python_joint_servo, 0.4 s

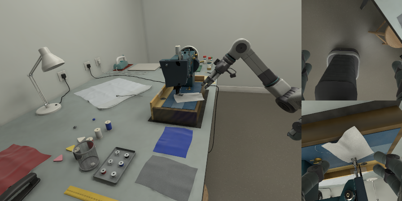R joints -24 35 102 113 -114 100 96, 247 -746 944, 48 -40 -78, 75 65 12, 70, tips 0 -45 145, 12 43 146, -12 43 147. L joints 136 2 -75 77 114 -110 173, 557 -97 1106, 0 0 -100, 0 -100 0, 126, tips 0 75 145, 12 -74 147, -12 -74 147. Torso joints 105. Camera 839 -59 1290, -31 -84 -44, -92 39 -11
right.servo_j([-0.415, 0.616, 1.774, 1.977, -1.992, 1.737, 1.668])
right.gripper.move(0.070)
right.move_thumb(0.000, -0.045, 0.145)
right.move_index(0.012, 0.043, 0.146)
right.move_middle(-0.012, 0.043, 0.147)
left.servo_j([2.374, 0.033, -1.316, 1.345, 1.995, -1.911, 3.019])
left.gripper.move(0.126)
left.move_thumb(0.000, 0.075, 0.145)
left.move_index(0.012, -0.074, 0.147)
left.move_middle(-0.012, -0.074, 0.147)
torso.move(0.105)

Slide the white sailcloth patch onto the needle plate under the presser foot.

finish()
